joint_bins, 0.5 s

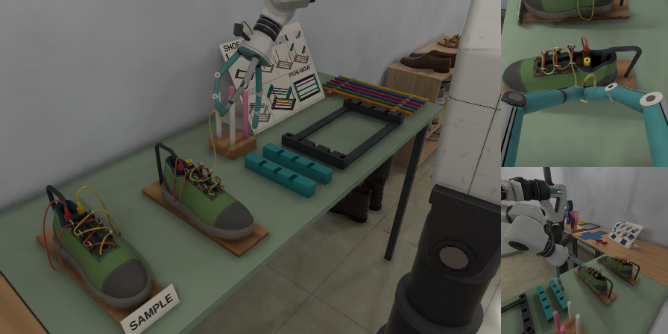R joints 76 62 -86 105 113 -53 68, 565 -161 1017, 8 67 -74, 81 -48 -34, 82, tips 0 -5 200, 3 2 197, -116 67 179. Torso joints 478. Camera -10 487 1419, 51 -67 -54, -80 -61 1

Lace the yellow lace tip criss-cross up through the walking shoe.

98 115 146 108 165 147 83 120 128 128 128 128 128 128 128 128 128 128
